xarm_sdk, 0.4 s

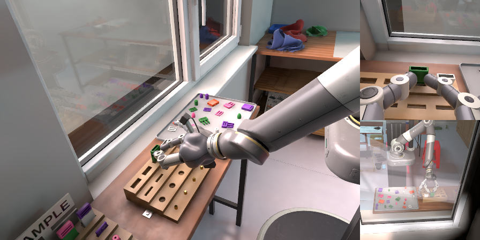R 582 255 89, 91 -5 -42, -6 -100 0, 10, tips 0 -17 176, 30 110 168, 0 16 178, -30 110 168. Camera 271 692 552, 40 -72 -56, -90 -44 -8
arm.set_servo_cartesian([582.4, 255.2, 89.2, -179.5, -65.1, -3.7])
arm.set_gripper_position(57)
arm.move_thumb(0.0, -17.0, 176.0)
arm.move_index(30.3, 110.5, 167.6)
arm.move_middle(0.0, 16.5, 178.0)
arm.move_ring(-30.3, 110.3, 167.9)

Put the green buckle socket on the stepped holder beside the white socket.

arm.set_servo_cartesian([581.3, 255.6, 85.3, -179.4, -65.1, -3.8])
arm.set_gripper_position(0)
arm.move_thumb(0.0, -13.9, 174.7)
arm.move_index(30.3, 110.2, 167.8)
arm.move_middle(0.0, 11.6, 176.0)
arm.move_ring(-30.3, 110.2, 168.0)
